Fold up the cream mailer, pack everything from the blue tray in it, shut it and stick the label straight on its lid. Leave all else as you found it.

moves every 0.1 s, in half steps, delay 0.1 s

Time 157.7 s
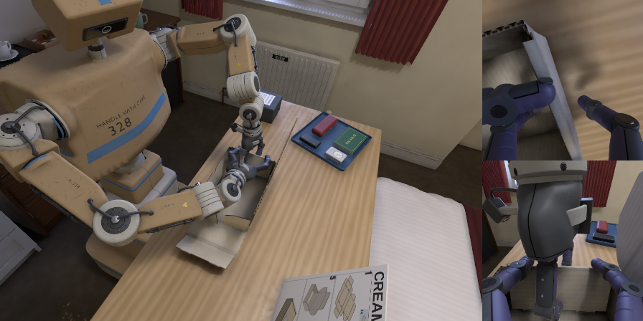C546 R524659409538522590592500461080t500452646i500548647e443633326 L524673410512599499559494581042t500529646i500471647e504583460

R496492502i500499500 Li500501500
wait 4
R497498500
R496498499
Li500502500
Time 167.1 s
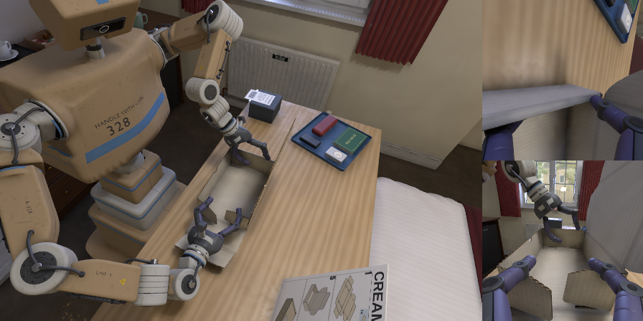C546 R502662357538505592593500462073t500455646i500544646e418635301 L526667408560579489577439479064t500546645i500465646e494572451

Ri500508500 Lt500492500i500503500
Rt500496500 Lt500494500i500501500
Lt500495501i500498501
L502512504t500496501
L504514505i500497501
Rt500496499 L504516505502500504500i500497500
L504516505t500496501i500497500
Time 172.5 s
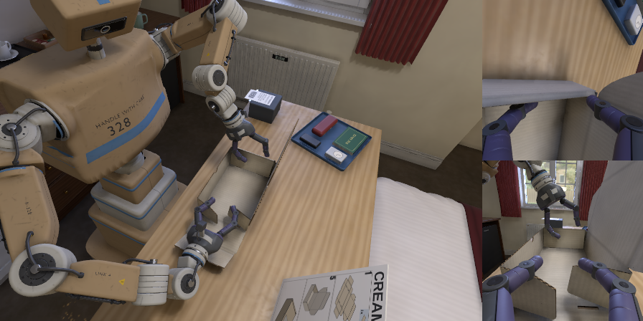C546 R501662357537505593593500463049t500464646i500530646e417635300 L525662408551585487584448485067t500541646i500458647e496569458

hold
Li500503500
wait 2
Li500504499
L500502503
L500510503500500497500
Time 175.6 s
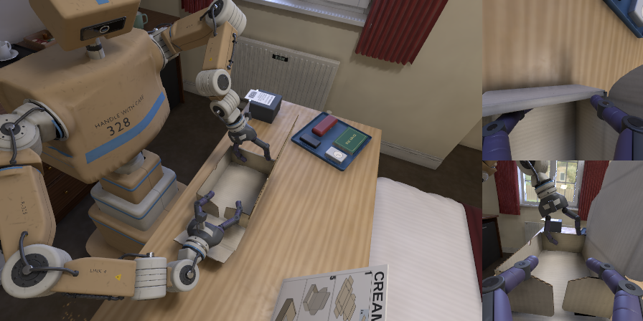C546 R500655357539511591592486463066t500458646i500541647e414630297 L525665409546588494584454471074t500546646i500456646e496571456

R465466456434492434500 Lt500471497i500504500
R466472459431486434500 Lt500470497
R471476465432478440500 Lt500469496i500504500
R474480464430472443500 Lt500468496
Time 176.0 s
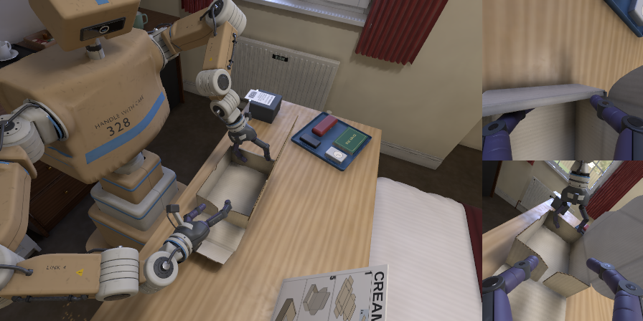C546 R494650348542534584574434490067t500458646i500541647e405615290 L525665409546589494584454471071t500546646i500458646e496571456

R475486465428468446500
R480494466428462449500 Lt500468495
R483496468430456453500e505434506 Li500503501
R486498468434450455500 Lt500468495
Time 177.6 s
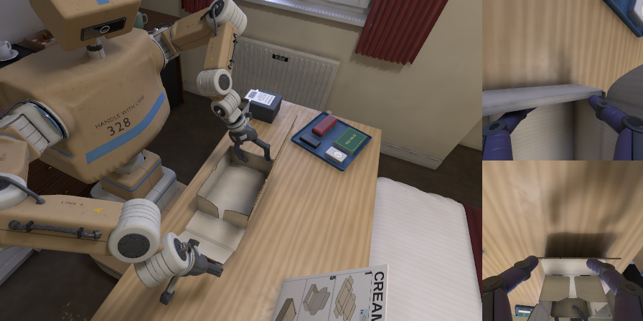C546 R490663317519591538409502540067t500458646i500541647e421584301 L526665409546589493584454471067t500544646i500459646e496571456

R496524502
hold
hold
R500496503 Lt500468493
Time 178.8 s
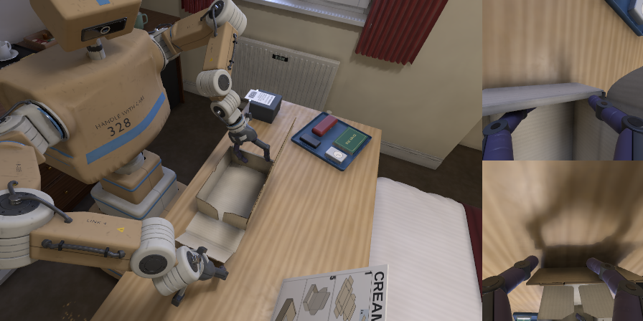C546 R494671324518587545414492550067t500458646i500541647e425592301 L526665408546589494584455471067t500543646i500459647e496571456

R517450549517526524500
R519460550518524527500
R517470552519524525500
R515478552519524525500
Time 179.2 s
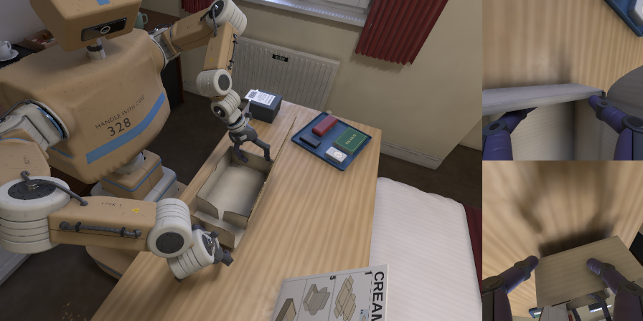C546 R497663334511584553427471562067t500458646i500542646e432591307 L526665408546589494584455471067t500543646i500459646e496571456

R513482554517526524500
R516484560517526522500 Lt500469495
R520490565508526516500
R521496567495524504500
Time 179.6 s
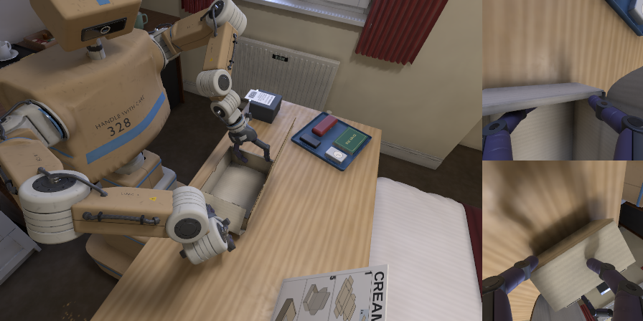C546 R501660345509580560445454570067t500458646i500542646e437593311 L525665408546589494584455471067t500543646i500459646e495571456

R518502562482522494500
R513504548472518488500
R509508536468516487500
R505508528466518486500
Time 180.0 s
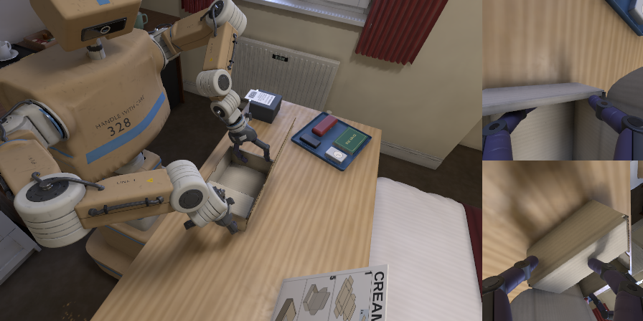C546 R504661355521587544453470583069t500458646i500543646e436593310 L525665408546589494584455471068t500544646i500459646e495571456

R499510522466516486500i500498501
R497508515466508486500i500497501
R497508510464502485500
R497510508463496483500
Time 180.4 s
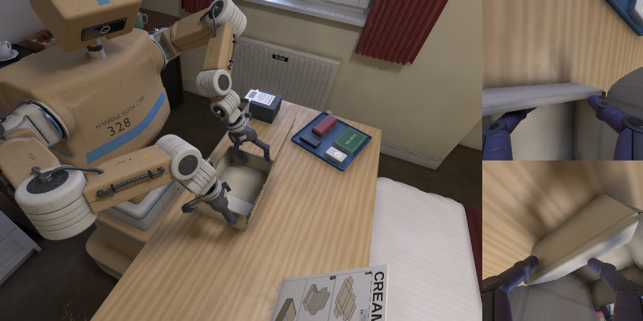C546 R505663357533592520457496590068t500458646i500542647e437590313 L525665408546589494584455471068t500544646i500459646e495571456

R498514503466496493500
R499518502472500512500i500498500
R500524500476506527500e546484577
R499524502481510533500e547482592
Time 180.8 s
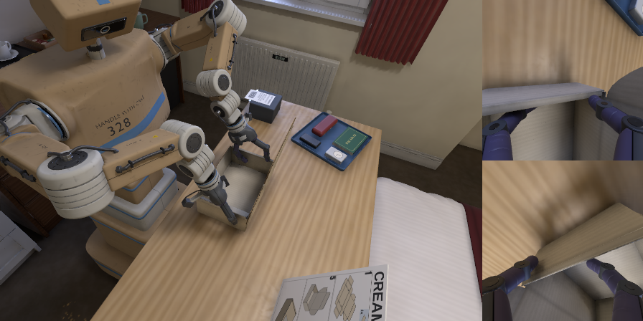C546 R504667357528596502457511589067t500458646i500541647e444587324 L525665408546589494584455471068t500544646i500459646e495571456

R499518502486512527500e535488579 Lt500469495
R499508502492508514500e519496545
Re507502515
hold
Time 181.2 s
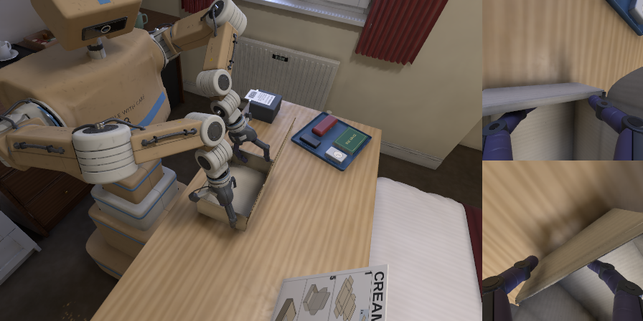C546 R504669357516599495460511591067t500458646i500542647e449585334 L525665408546589494584455471068t500544646i500459646e495571455

R497500500i500499499
hold
R496498502496498495500
R492496501488496482500
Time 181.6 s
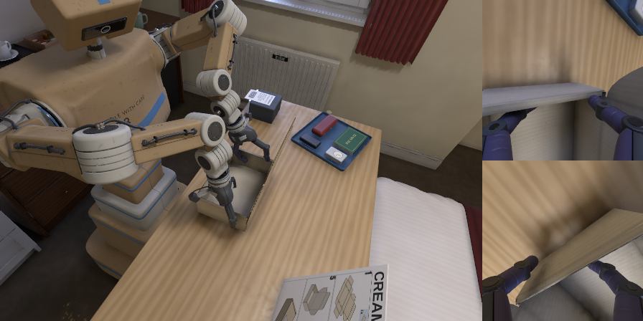C546 R504670357517598494460513591067t500458646i500542646e448585333 L525665408546589494584455471068t500544646i500459646e495571456

R490492503482494473500
R490486503479490471500
R492482504476488471500
R492480504476488471500i500496500e497476518
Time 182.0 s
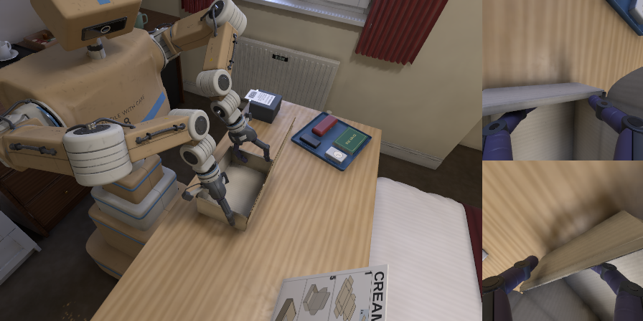C546 R503667357537591482460533586070t500458646i500544646e447583332 L525665408545589494584455471068t500544646i500459646e495571456

R494480505475488473500e500468532
R499480504474488474500i500494501e503466548
R502480504473486479500e502466556
R505482503473482486500i500493501e502472553
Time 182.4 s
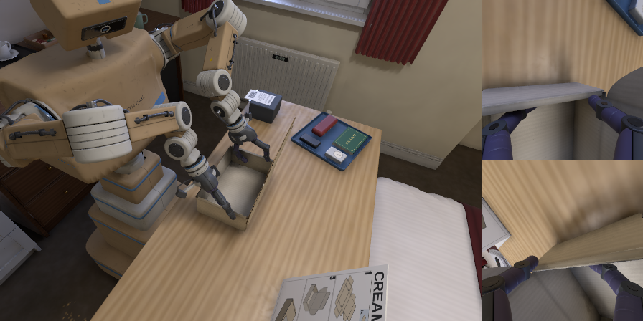C546 R503663357554579471461554575069t500458646i500544647e447576340 L525665408545589494584455471068t500544646i500459646e495571456

R507484505475478494500
R508490506478474507500
R507496505484476513500
R503498502493486510500i500495499
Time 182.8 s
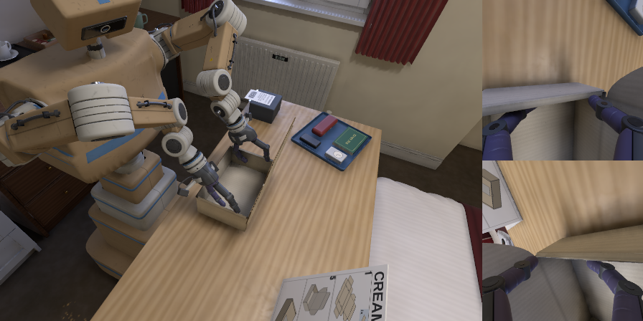C546 R505661358558576469449563559067t500458646i500542647e447573345 L525665408545589494584455471068t500544646i500459646e495571455

R500498500
Lt500470495
hold
R498500499
R500508497499498502500i500497500 Lt500470496
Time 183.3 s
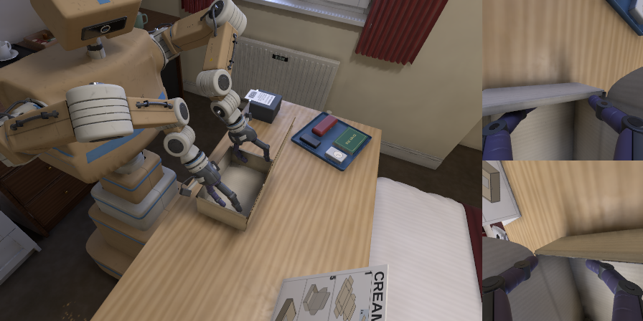C546 R505661358557577470447562558065t500458646i500540647e446573344 L525665408545589494584455471068t500544646i500459646e495571455

R498514496499498504500i500498500
R497518498497496505500
R497518498495494507500i500501500
R496518495494494505500i500503501
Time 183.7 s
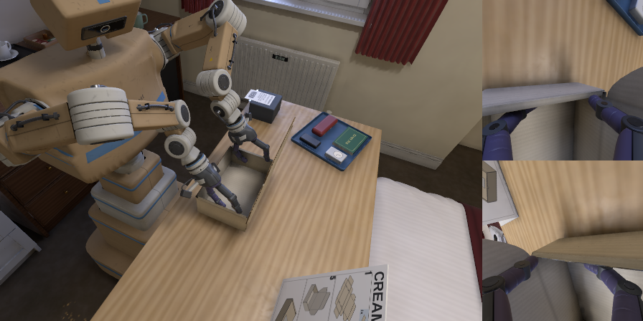C546 R505664358556578471444561556061t500458646i500536646e447575344 L525665408545589494584455471068t500544646i500459646e495571455

R496514495495496504500i500506501
Ri500507501
R496508495i500509502
Ri500510502
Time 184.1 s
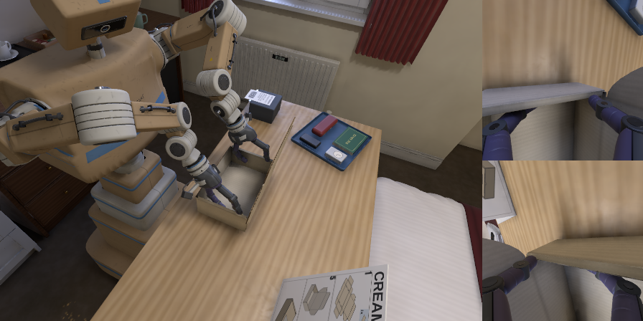C546 R505665358555578470442562554062t500457646i500535645e448575344 L525665408545589493584455471068t500544646i500459646e495571455

Ri500511502
Rt500502501i500511501
R495508494497496505500 Lt500469495
R495512494491490509500t500503501i500510501
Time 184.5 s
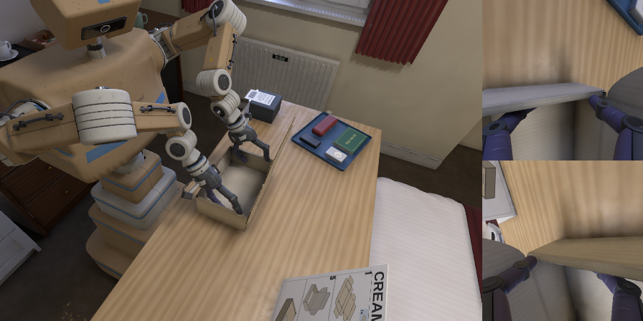C546 R505665358556578470442562553066t500457646i500539647e448575344 L525665408545589493584455471068t500544646i500459646e495571455

R496516492491488513500i500510500
R497518490492486519500i500510500
R495518489497486522500
R495516489502488528500t500505500
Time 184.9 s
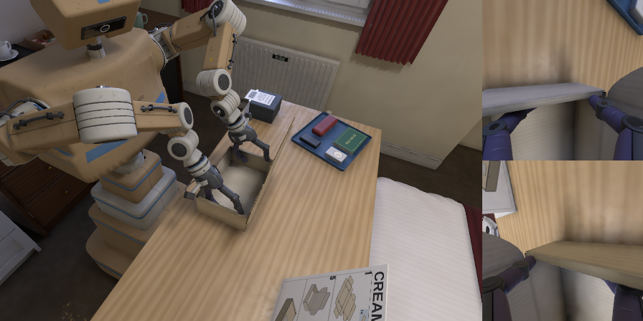C546 R505666358552580470433560543073t500454646i500544647e448575344 L525665408545589493584455471068t500544646i500459646e496571455

R496516488505492531500
R494516488508496530500t500509501i500503499
R494518488507498525500t500510501i500501499
R494520488506500519500t500512501i500499499
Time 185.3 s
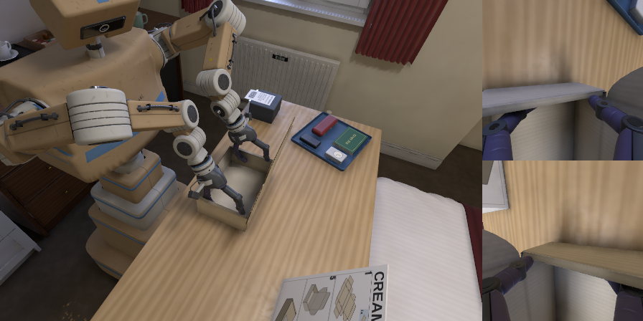C546 R504665357543586473424550540080t500451645i500548647e447574343 L525665408545589493584455471068t500544646i500459646e496571455

Rt500514501i500497499
R495522489t500515502i500496500
Rt500517501i500495500
Rt500518501i500495500
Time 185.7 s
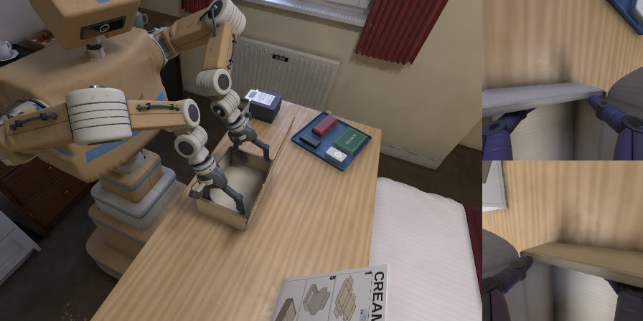C546 R504665357542587473423550540079t500451646i500547646e447574343 L525665408545589493584455471068t500544646i500459646e496571455

Rt500519500i500494500
Rt500520500i500494500
Rt500520500i500494500
Rt500521499
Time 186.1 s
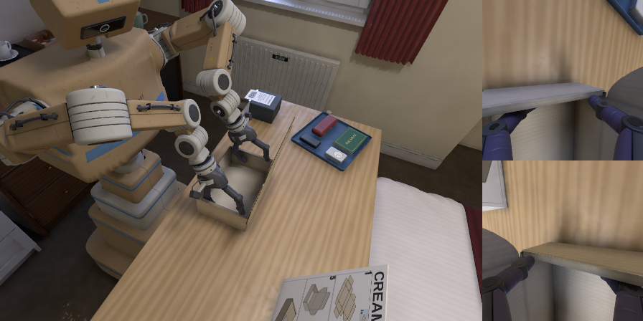C546 R505665357542587473423550539072t500454646i500542646e447574343 L525665408545589493584455471068t500544646i500459646e496571455

Rt500521499
R493524493507504515500t500522499i500496500
R493524495510504517500t500522498 Lt500469494
R494524498511502520500t500523498
R494526498511502520500t500524498
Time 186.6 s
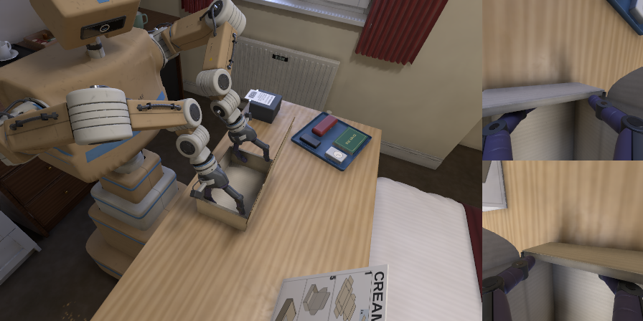C546 R505665357540588474422548541069t500454646i500540646e447574342 L525665408545589493584455471067t500544646i500459646e496571455

Rt500524498i500499500
Rt500524498
Ri500502500 L490526507
Rt500525498
hold
Rt500526497i500502500 Lt500470495
R491524499507502510500 L490522507502498511500
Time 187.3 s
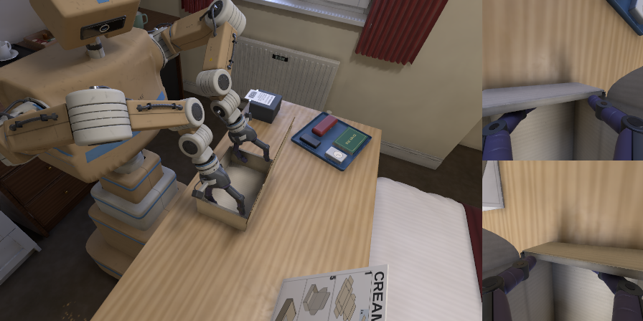C546 R505665357538589474421546541068t500455646i500540646e447574343 L525665408545589493584455471067t500543646i500459646e496571455

R491518499507504505500t500527497 L491516506497496508500
R492512501507506500500 L491508506495494504500
R492504501506506499500 L491500506493494503500
R490496503507506497500 L492496504494494501500
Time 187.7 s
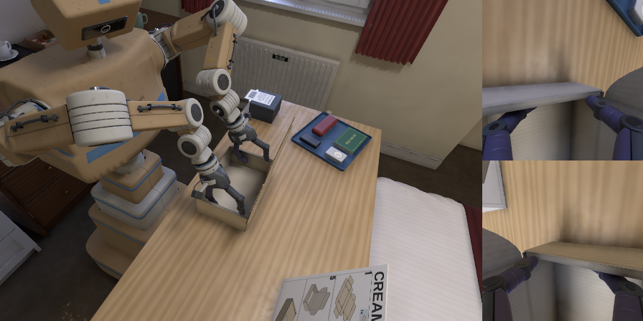C546 R506664357541587474424549543064t500461646i500541646e446574342 L525665408548587491584451474059t500535646i500459646e496570457

R494492501505506496500t500518497 L494494501494494501500t500484497
R497490500505504496500t500511498 L496490499494494501500t500492498
R495486504505504496500t500504499e493490495 L494484498496494499500t500498500
R495486507t500497500 L496484499496496499500t500506501
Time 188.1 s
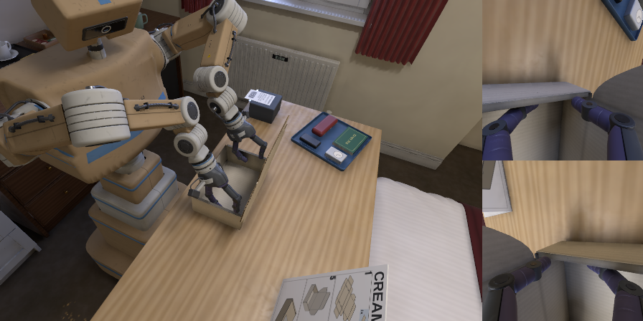C546 R505662357544586474428551546047t500478644i500541646e445572341 L525663408550586489584449480042t500518643i500459646e495569458

R495490504503502500500t500485502 Lt500519503
Rt500482502 L497496500t500520503
Rt500485501 Lt500516502
Rt500492500
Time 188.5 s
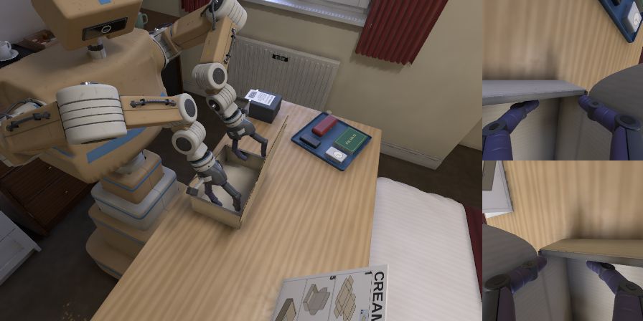C546 R505661357545586475429551548061t500463646i500541646e444571341 L525661408550586488584449482060t500536646i500459646e495568458

hold
hold
Rt500499500 L497500500
L496500499
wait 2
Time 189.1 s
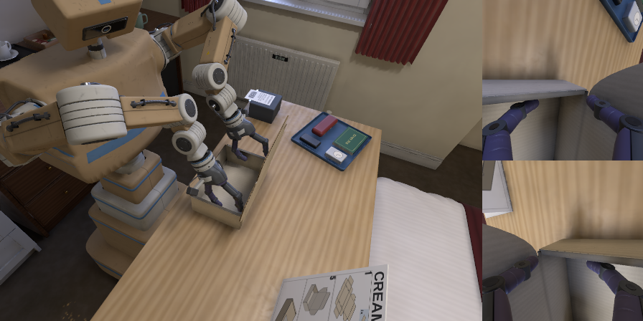C546 R505661357545586475429551548067t500458646i500541646e444571341 L525661408550586488584449482065t500541646i500459646e495568458

hold
R499496502 L497496500
R498488503e503502492 L497490500e506500499
R496474502e505498486 L497478500e512496501
R497464500e505488486 L497464500e515490503
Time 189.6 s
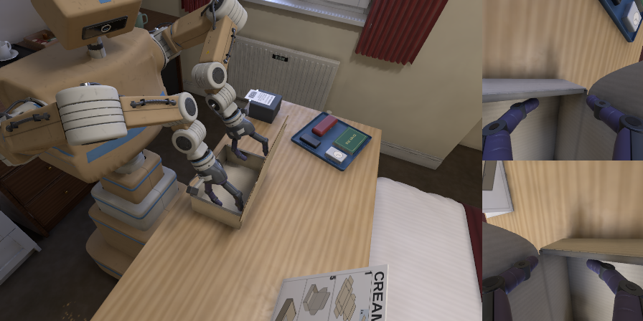C546 R505658358544586475429551548067t500458646i500541646e445570340 L524659408550586488584449482065t500541646i500459646e496567458

R499454502500500497500e504480488 L499454502e514482505
R499446502e503474490 L498446503e511476505
R497442500e501468491 L499442502e508470506
R497448500e502468494 L497448500e506470502
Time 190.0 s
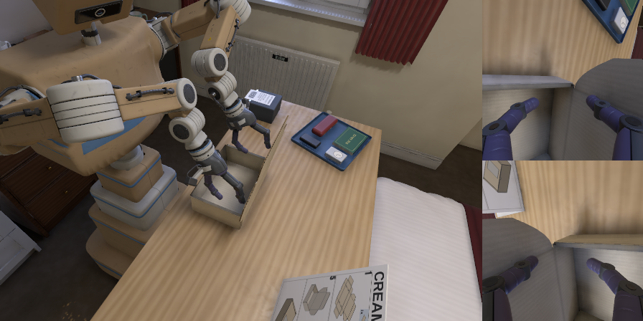C546 R505648358545585475429552548067t500458646i500541646e445564337 L524649408550586488584449482065t500541646i500459646e498561460

R497452500e503468495 L497452500e506470499
R497452500e502468497 L497454500501500498500e506470499
R499452502e502468497 L497452500e504468501
R499452502e502468497 L497452500e504468501
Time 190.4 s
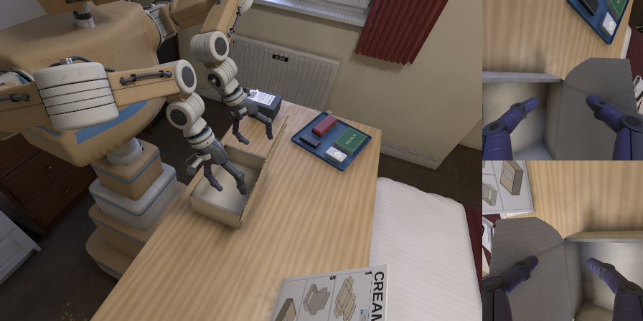C546 R505638358545586475429552548067t500458646i500541646e445557336 L524639408550586488584448481065t500541646i500459646e499554461

R497454500e502468497 L499454502e505468503
R497456500e502470497 L499456502e506470502
R497454500e502468497 L497454500e506470502
R497456500e502468497 L497456500e506470502
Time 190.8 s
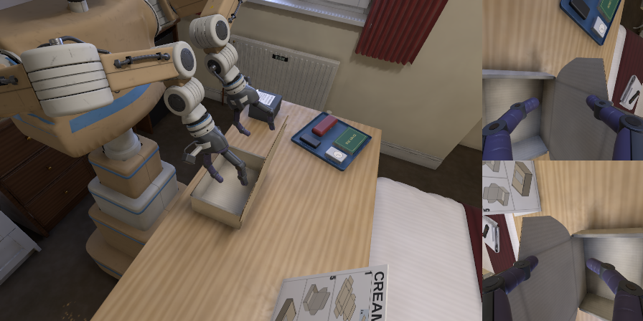C546 R505629358545585475429552548067t500458646i500541646e445550336 L524630408550586489584448481065t500541646i500459646e499547461

R497454500e502468497 L497452500e506466502
R499454502e502468497 L498454503e506468502
R497450500e502466497 L499450502e506466502
R496454502e502470497 L497454500e506472502
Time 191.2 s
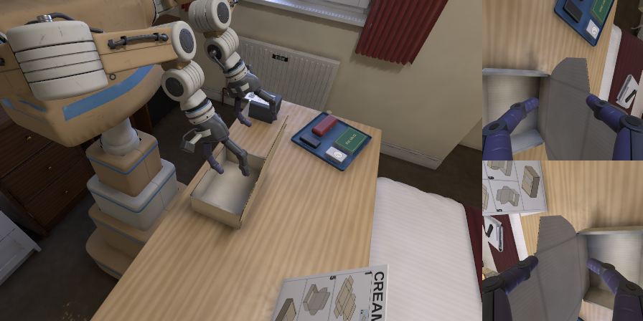C546 R505619357545585475429552548067t500458646i500541646e445542335 L525620408550586488584448482065t500541646i500459646e500540461

R497460500e503476495 L497460500e507478500
R497470500e505482496 L497470500500500500500e508482499
R499482502e505496496 L497482500e507492497
Re504506498
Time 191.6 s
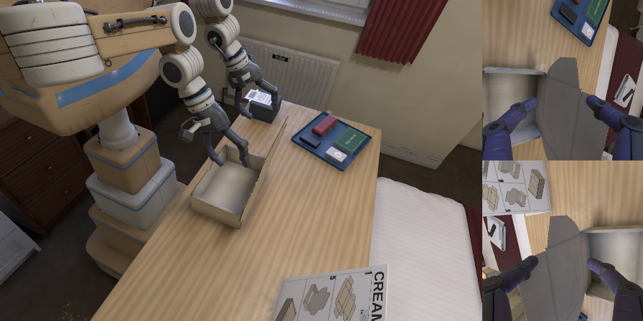C546 R505613358545585475429552548067t500458646i500541646e446538334 L525614408550586489584448482065t500541646i500459646e502535461

hold
hold
R496494502500500500500
hold
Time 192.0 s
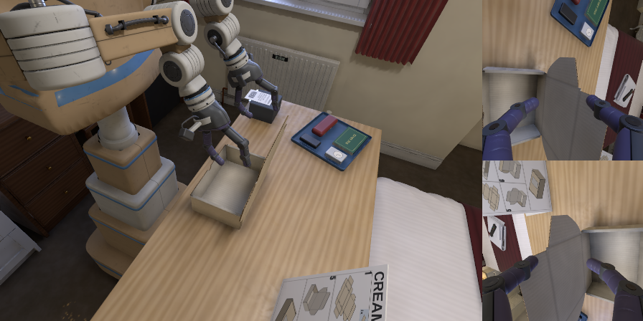C546 R505613358545586475429552548067t500458646i500541646e446539334 L524614408550586489584448482065t500541646i500459646e502536461

R494496498497494500500 L503500517499498502500t500511500i500490500e504494512
R489498495490482500500e491486491 L516506550499494504500t500521500i500479500e508478540
R485498494484472498500e487474491 L528512581498490506500e510468566
R481498496482466497500e484470491 L536518599499488509500e514476581
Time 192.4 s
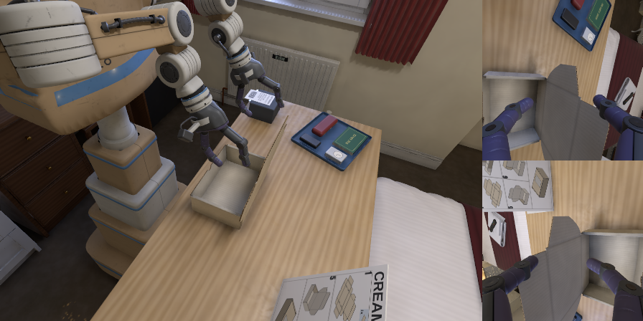C546 R504613357548584475424554536067t500458646i500541646e445536333 L528616416549587490585450485099t500559646i500443647e503531469

R481496496482466497500e484470491 L538520603499488509500e519496592
R480496493481466499500e483470493 L540520607499488509500e520512600
R481498492481468499500e484476491 L537520607499488509500e513520602
R480498491482466497500e484486484 L533518609499486509500e506522602
